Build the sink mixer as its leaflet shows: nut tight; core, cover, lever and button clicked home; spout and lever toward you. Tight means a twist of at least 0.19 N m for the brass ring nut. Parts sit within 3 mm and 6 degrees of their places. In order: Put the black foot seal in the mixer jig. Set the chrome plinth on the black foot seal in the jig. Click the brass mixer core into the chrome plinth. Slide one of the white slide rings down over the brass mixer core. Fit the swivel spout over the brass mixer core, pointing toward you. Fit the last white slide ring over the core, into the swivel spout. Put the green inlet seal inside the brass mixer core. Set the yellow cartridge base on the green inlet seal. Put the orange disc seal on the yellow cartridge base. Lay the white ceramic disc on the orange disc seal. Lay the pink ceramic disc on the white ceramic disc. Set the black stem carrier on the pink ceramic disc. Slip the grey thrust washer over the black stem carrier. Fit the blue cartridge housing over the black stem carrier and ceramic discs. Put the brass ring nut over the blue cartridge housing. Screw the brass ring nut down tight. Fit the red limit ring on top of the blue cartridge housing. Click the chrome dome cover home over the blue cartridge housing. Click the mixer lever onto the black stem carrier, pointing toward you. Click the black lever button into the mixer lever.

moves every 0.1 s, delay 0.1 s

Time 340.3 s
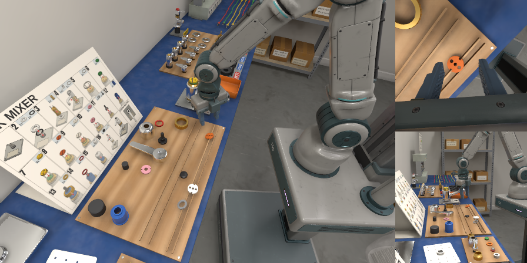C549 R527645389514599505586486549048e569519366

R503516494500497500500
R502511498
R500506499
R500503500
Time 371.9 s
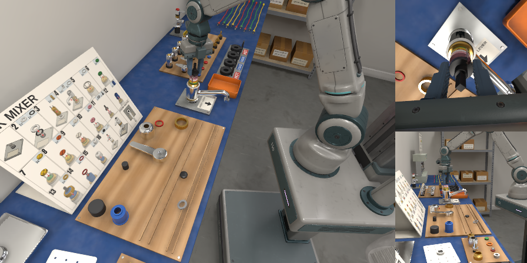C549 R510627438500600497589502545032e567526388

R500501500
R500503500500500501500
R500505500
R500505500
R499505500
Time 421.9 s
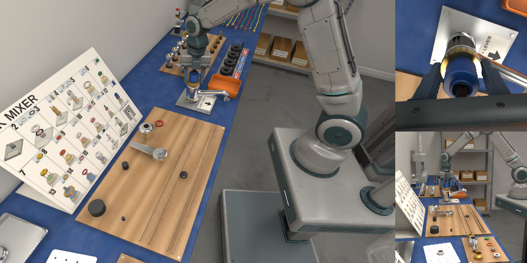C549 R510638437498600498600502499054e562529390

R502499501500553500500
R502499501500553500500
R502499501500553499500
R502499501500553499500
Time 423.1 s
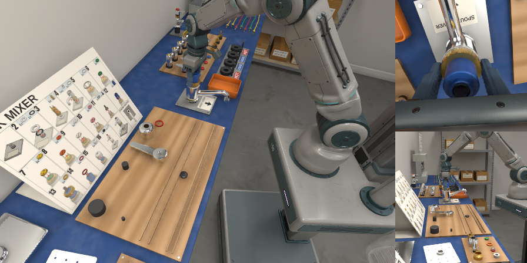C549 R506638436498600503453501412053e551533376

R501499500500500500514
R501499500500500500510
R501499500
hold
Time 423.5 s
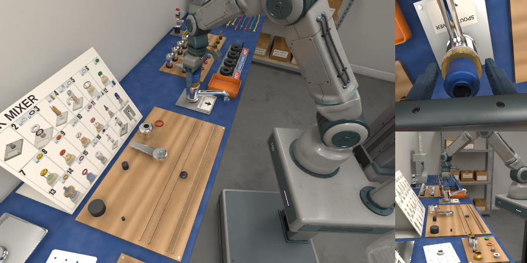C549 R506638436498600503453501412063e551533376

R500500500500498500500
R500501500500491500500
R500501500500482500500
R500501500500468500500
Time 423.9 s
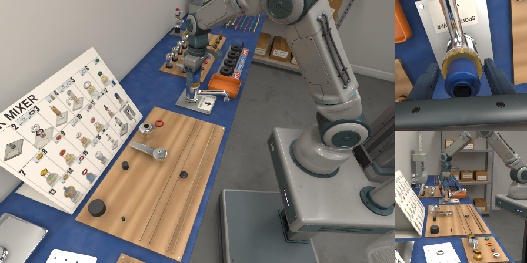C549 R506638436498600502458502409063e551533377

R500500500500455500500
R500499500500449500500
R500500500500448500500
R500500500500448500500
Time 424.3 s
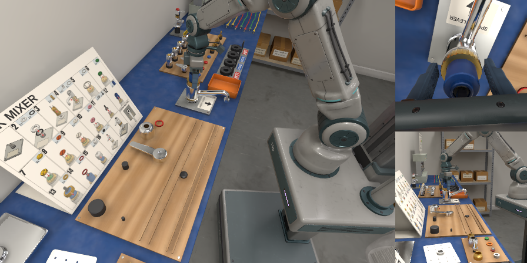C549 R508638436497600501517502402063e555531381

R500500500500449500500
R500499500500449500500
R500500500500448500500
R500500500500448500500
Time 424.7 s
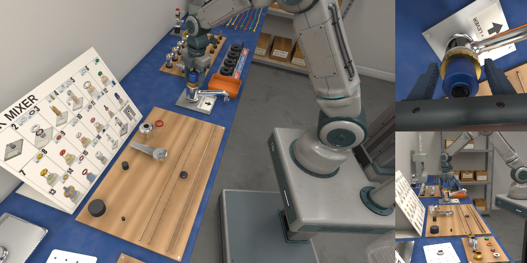C549 R509638436497600499581502442063e559530385

R500500500500448500500
R500499500500448500500
R500499500500448500500
R500500501500448500500e510499515
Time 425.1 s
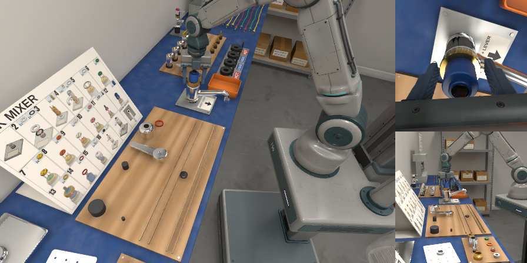C549 R510638438499600498599502516063e563529390

R500500500500449500500
R501500500500449500500
R500500500500448500500
R500500500500448500500
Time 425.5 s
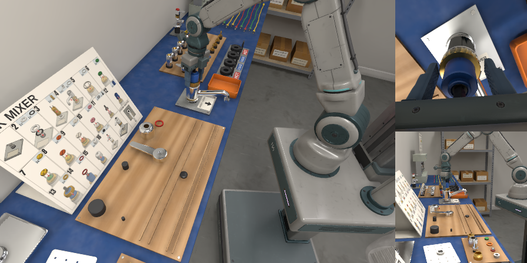C549 R510638440501600497560502580063e567529396

R500500500500448500500
R501500500500448500500
R500500500500448500500
R500500500500448500500
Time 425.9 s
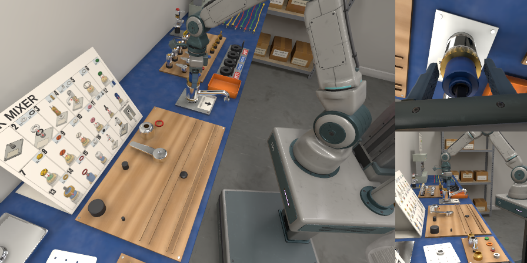C549 R508638441502600499486502599063e571529401

R500500500500448500500
R500500500500449500500e510505514
R500500500501449500500
R500500500501448500500
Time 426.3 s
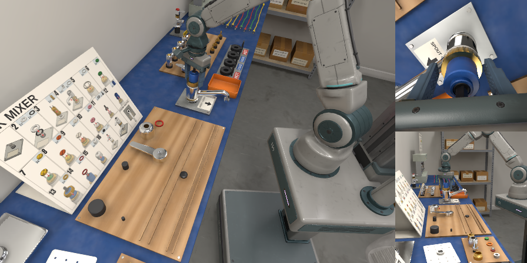C549 R506638440503600500421502561063e575531406

R500500499500448500500
R500500500499448500500
R500500501500450500500
R500500500500458500500
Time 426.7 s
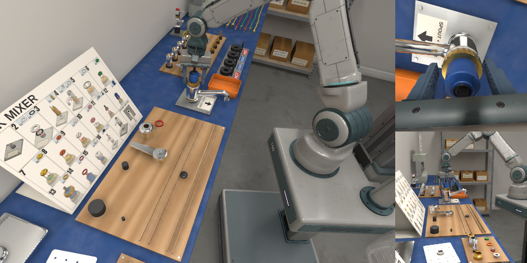C549 R505638439501600502401502487063e579533412

R500500499500469500500
R500500500500483500500
hold
hold
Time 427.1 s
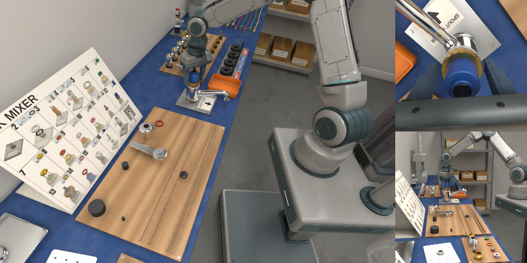C549 R506638437500600503418502443063e581535415

R500500500500500500487
hold
hold
R501500501500501500500
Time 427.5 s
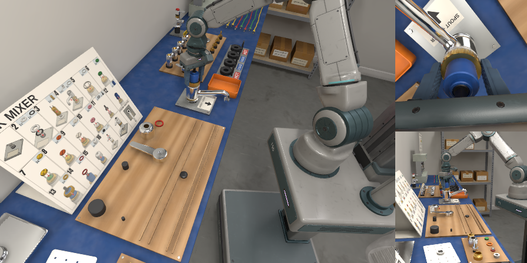C549 R505638437500600503418502442053e581535415

hold
hold
R501500501500508500500
R501500501500519500500e499498498
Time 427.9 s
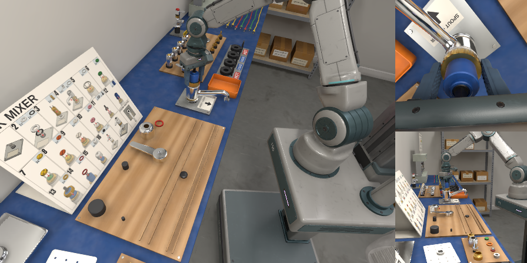C549 R505638437500600503418502443053e581535415

R501500501500534500500
R501500501500546500500
R501500501500551500500
R501500501500553500500
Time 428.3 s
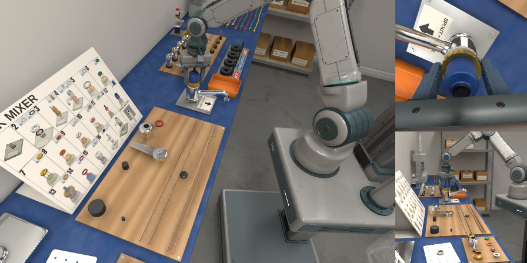C549 R505638438501600502401501485054e579533412

R501500501500553500500
R501499501500553500500
R502500501500553500500
R502500501500553499500
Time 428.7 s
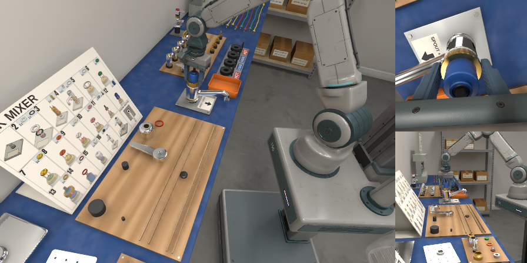C549 R506638440502600500419501558053e575531406

R502500501500553499500
R501500500500553499500
R501499500500553499500
R501499500500553499500
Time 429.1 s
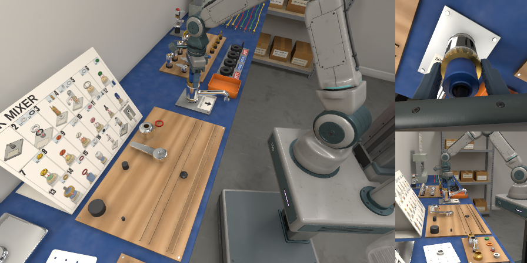C549 R508638441502600499483502599053e571529401

R501499500500552500500e493499490
R501499501500552500500
R501499501500552500500
R501499501500552500500
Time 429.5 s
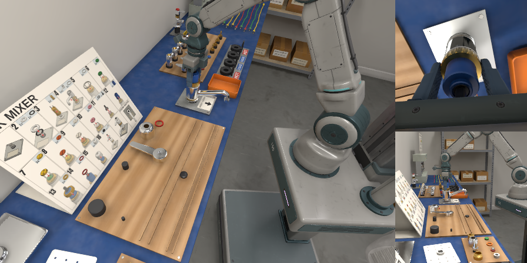C549 R510638440501600497558502582053e567529396

R501499501500552500500
R501499501500552500500
R501499501500552500500
R501499501500552500500
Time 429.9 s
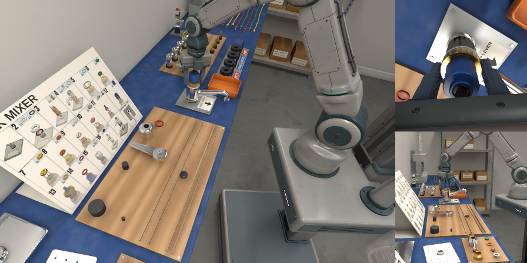C549 R510638438499600498598502518053e563529390

R501499501500552500500
R501499501500552500500
R501499500500552500500e493501490
R501499500500552500500
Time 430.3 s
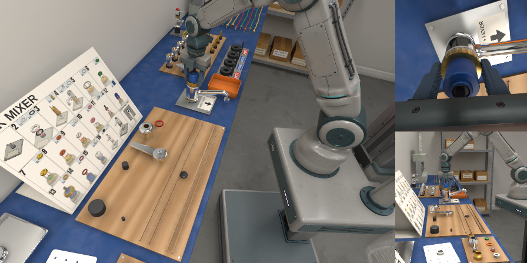C549 R509638436497600499583502444053e559530385

R501499500500552500500
R502499500500552500500
R502499500500552500500
R502499500500551499500
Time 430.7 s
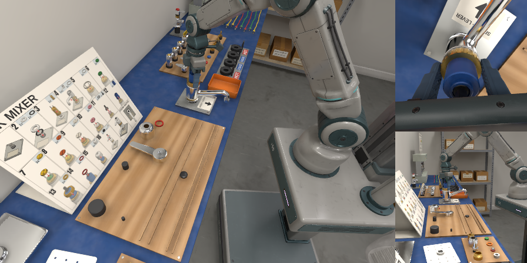C549 R507638436497600501519502402053e555531381

R502499500500542499500
R502498500500531500500
R502498500500517500500
hold
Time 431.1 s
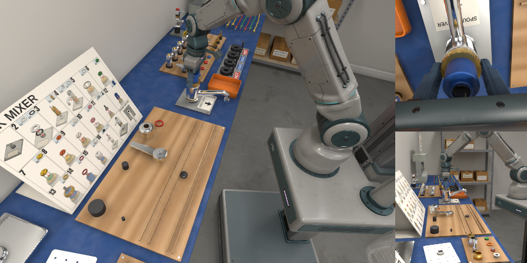C549 R506638436498600503458502409053e551533376

hold
R501499500500500500500
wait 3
R500500500500500500500
hold
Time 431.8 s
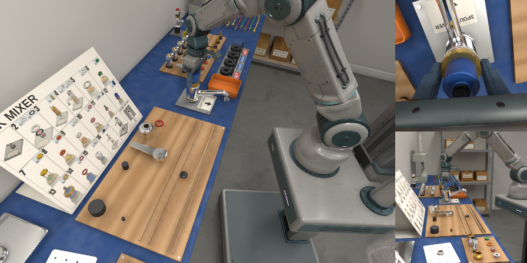C549 R506638436498600503453502412053e550533376

hold
hold
R500500500500500500510
hold
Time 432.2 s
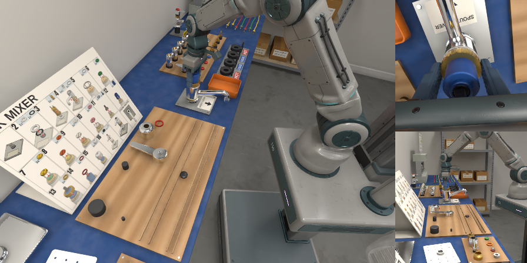C549 R506638436498600503453502412054e550533376

hold
R501500500500494500500
R501500500500486500500
R501500500500473499500
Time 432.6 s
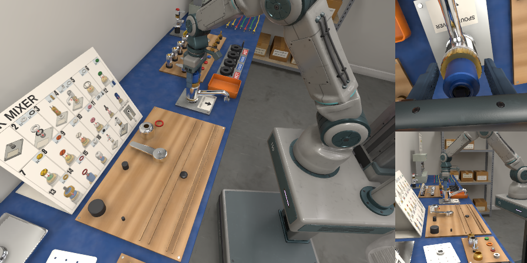C549 R506639436498600503458502409063e551533376

R500500500500459499500
R500500500500451500500
R500499500500448500500
R500499500500448500500
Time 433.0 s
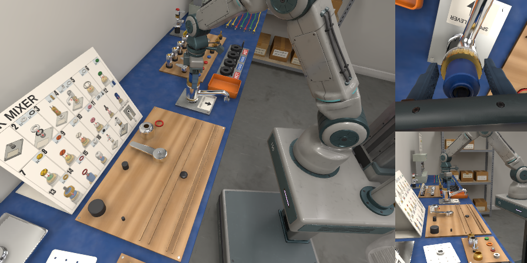C549 R508639436498600501519502402063e554532380

R500500500500448500500
R500500500500448500500
R500500500500448500500
R500500500499448500500
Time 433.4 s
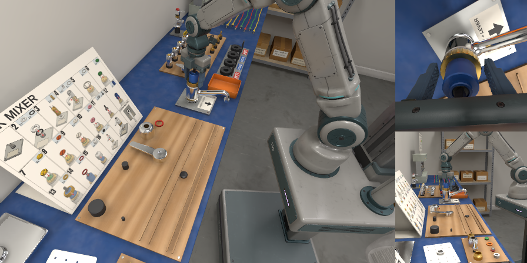C549 R509639436497600500583502444063e558530384

R501500500499448500500
R501500500500449500500
R500500500500449500500
R500500500500448500500
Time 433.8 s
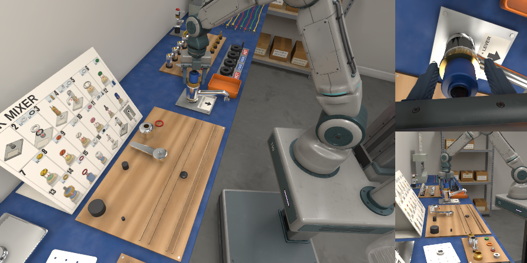C549 R511639438499600497598502517063e562529390

R500500500500448500500e511499514
R500499500500448500500
R500499500500448500500
R500500500500448500500
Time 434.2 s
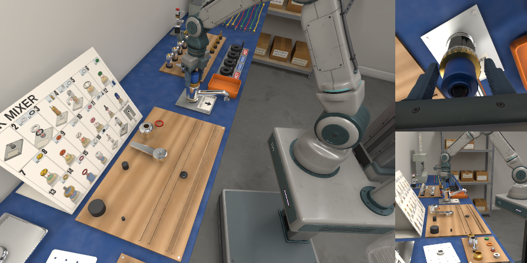C549 R510638440501600497558502582063e566529395

R500500500500448500500
R500500500500448500500
R500500500500449500500
R500500500500449500500
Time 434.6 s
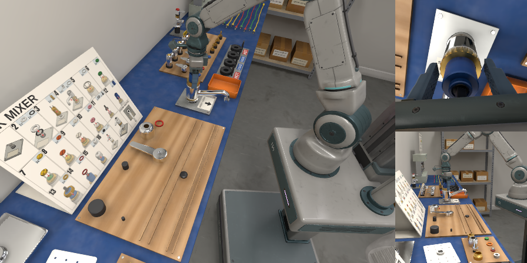C549 R508638441503600499484502599063e570529400

R500500500500448500500
R500500500500448500500
R500500499500448500500
R500500500500448500500e511505516
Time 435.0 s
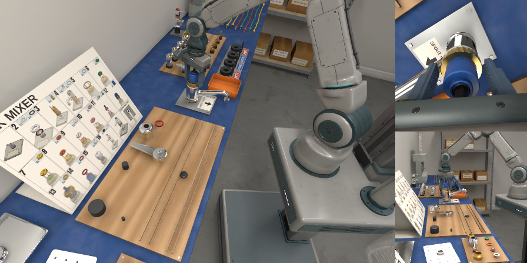C549 R506638440503600501419502559063e574530405

R500500500500448500500
R500500500500448500500
R500500499500449500500
R500500500500455500500
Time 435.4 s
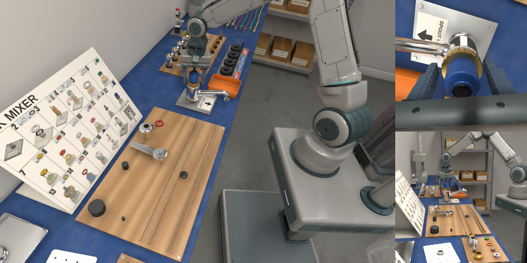C549 R505638439501600503401502485063e578533411

R500500501500464500500
R500500500500477500500
hold
hold
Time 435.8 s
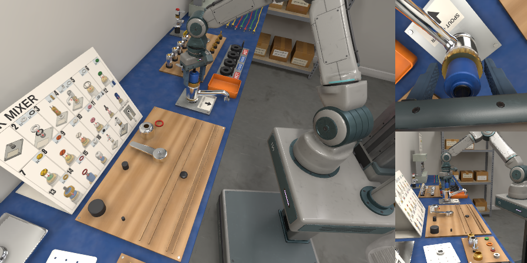C549 R505638437500600503418502443063e581535415

R500500500500500500487
hold
hold
hold
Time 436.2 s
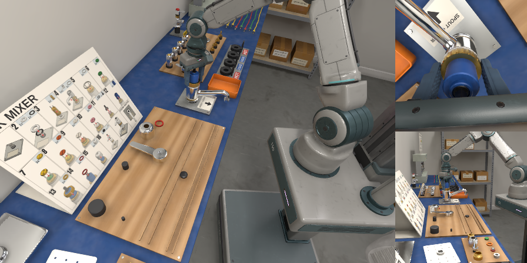C549 R505639437500600503418502443054e581535415

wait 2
R500500501500509500500
R500500501500519500500
R500500501500535500500
R500500501500548500500
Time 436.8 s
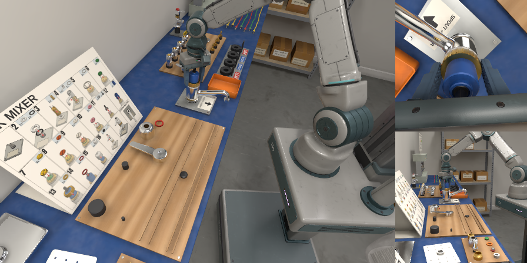C549 R505639438501600503409502459054e580534414

R500500501500555500500
R501500501500556500500
R501500501500556500500
R501500501500556500500
